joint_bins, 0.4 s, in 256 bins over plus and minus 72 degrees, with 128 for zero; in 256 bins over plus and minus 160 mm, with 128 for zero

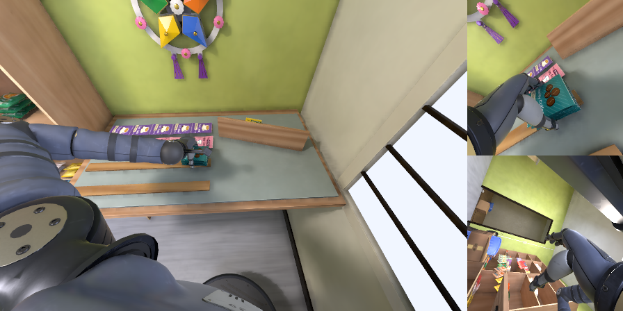R joints -1 14 -87 86 128 -44 155, -10 203 -26, 7 100 0, -94 7 33, 96, tips 15 -12 123, 21 106 124, 4 106 125, -13 107 122, -28 104 102. L joints 75 79 -107 123 15 -63 99, 477 393 61, 17 8 -98, -88 -43 -19, 84, tips 14 3 125, 21 -100 126, 4 -92 126, -13 -97 122, -27 -96 107. Torso joints 734. Base. Head 26 49. Camera 121 34 603, 60 29 -75, 44 -90 0

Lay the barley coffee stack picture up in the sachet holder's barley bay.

128 128 128 128 128 128 128 255 128 128 128 128 128 128 128 128 128 128 128 128 128 128 128 130 130 130 130 132 127 124 183 128 128 128 128 128 128 128 128 128 128 128 128 128 128 128 128 128 128 128 128 128
